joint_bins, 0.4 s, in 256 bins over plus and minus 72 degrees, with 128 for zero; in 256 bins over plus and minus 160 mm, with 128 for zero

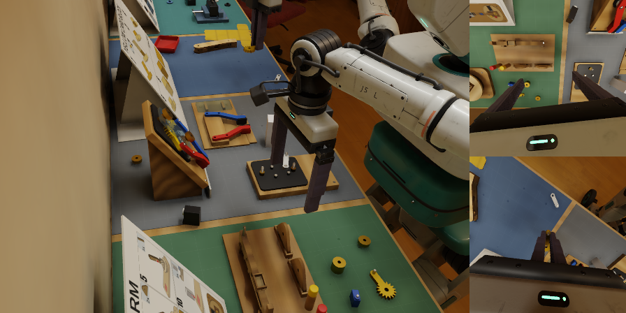R joints 48 122 -39 104 -67 97 -22, 238 -566 147, 0 -1 -100, -26 96 -1, 12. L joints 121 17 -98 86 119 -94 68, 438 40 167, 0 0 -100, 0 -100 0, 128. Torso joints 204. Base. Camera 780 531 700, -31 -71 -64, -93 37 5

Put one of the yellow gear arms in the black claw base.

120 120 149 145 132 132 141 0 128 128 128 128 128 128 128 255 128 128 128 128
